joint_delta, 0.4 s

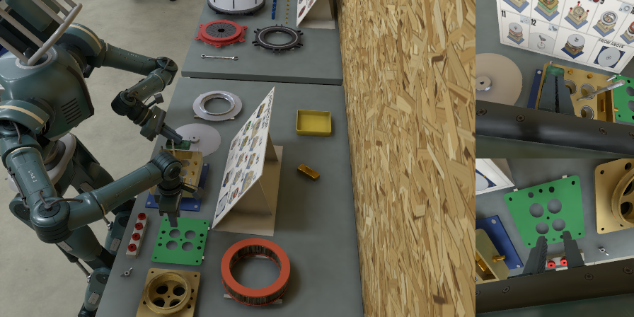R joints 82 56 -86 103 -94 89 -133, 459 -269 951, 0 0 -100, 0 -100 0, 26. L joints 61 23 -83 132 14 -110 88, 408 44 976, 76 0 -65, 0 -100 0, 2. Torso joints 413. Base. Camera 743 -1135 2019, -8 72 -68, 99 10 -1

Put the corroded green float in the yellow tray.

L504525514508511515489501 B500500500
